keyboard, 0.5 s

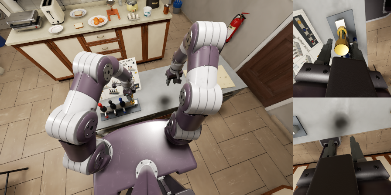R 173 637 453, -1 100 0, 96 1 28, 40. L -116 695 378, 0 100 0, -17 0 -98, 49. Base. Camera 1713, 0 89 46, 100 0 0

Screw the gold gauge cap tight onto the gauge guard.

L> x9
